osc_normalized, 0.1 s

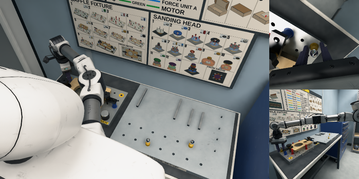R 752 472 40, 1 0 -100, 70 71 0, 34. Base. Camera 97 -208 887, 62 27 -74, 39 -92 0

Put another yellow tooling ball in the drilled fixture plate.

[-0.002, 0.003, 0.044, 0.000, 0.000, 0.000, 0.38, 0.000, 0.000, 0.000]
